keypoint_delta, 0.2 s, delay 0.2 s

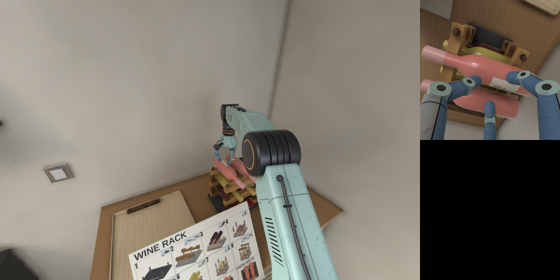R 88 434 653, 0 100 4, -30 -4 95, 47, tips 0 -23 147, 30 18 147, -31 18 147. Base. Camera 743, 0 44 90, 100 0 0

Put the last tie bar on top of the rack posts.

R447512495525499524471501478t500500500i500500500m500500500 B500500500
